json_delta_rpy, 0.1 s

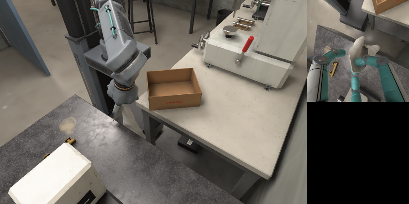R 483 -360 257, -34 9 -93, 93 -12 -35, 22, tips 0 -43 147, 6 -2 131, -7 -4 131. Camera 866 -655 771, -43 53 -73, 80 60 -3

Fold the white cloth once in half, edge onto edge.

{"arm": {"position": {"x": -2.8, "y": 6.9, "z": 5.6}, "rotation": {"roll": -0.2, "pitch": 2.4, "yaw": 0.4}}}
